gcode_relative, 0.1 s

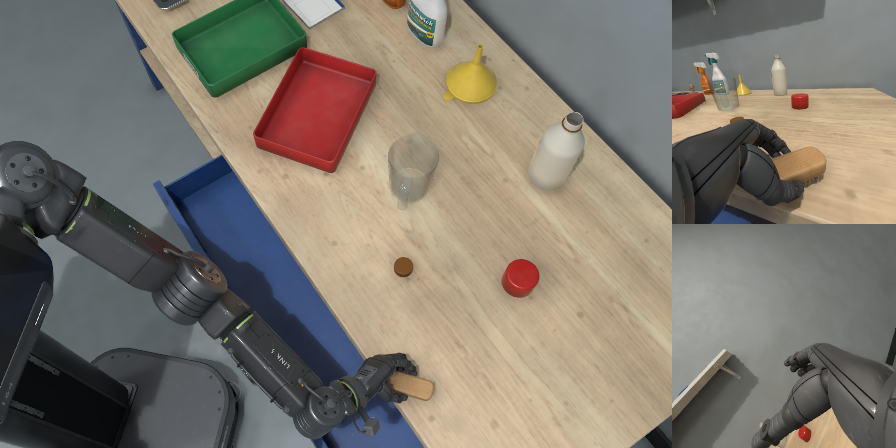R 546 -120 1344, 19 98 11, 98 -19 0, 81, tips 13 -10 103, 18 89 104, 3 89 105, -11 90 102, -24 88 86. L 677 123 927, 64 4 -77, -14 -97 -17, 31, tips 14 -16 104, 18 -60 105, 3 -59 105, -11 -56 102, -23 -74 92. Camera 639 -150 2159, -11 41 -90, 98 20 -3

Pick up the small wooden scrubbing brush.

T2 G91 G1 X-0.3 Y1.1 Z1.6 A0.0 B0.0 C0.0 S16.0
T2 M100 (little) 0.4 2.0 0.5
